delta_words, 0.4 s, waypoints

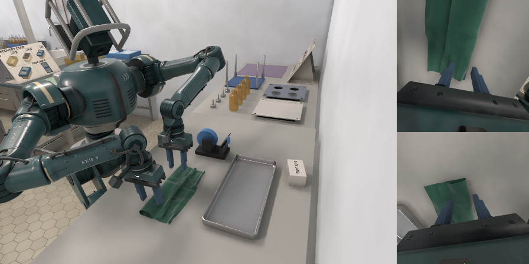R -166 528 574, 8 100 6, -91 5 41, 46. L -98 528 733, 1 100 -10, -91 5 41, 40. Base. Camera 1440, -2 48 88, 100 5 0

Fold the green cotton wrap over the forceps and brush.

R down 10 L right 1 down 11 near 1
